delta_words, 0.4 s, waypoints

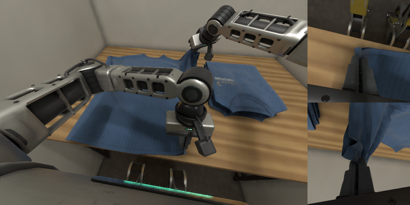R 214 256 549, 1 73 68, -96 21 -21, 2. L 95 343 99, 7 97 -25, -98 11 14, 3. Base. Head 8 52. Camera 400, 0 79 61, 100 0 0

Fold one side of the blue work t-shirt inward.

R left 40 up 8 away 6 tipaway 4 ccw 10 tipright 6 open 1 L left 22 up 12 away 3 tipaway 0 close 2 E500500
